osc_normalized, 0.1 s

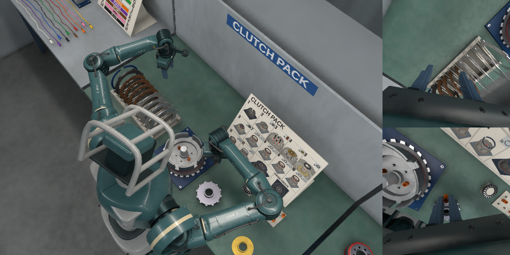R 371 -32 1003, 0 -2 -100, 77 -64 1, 12. L 439 429 1083, 0 0 -100, -83 -56 0, 58. Base. Camera -36 -442 2328, 27 40 -88, 82 -58 -1

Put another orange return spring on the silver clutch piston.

[-0.037, 0.149, 0.008, 0.001, 0.000, -0.010, 0.84, 0.000, 0.000, 0.000, 0.000, 0.000, 0.000, -0.06, 0.000, 0.000, 0.000]
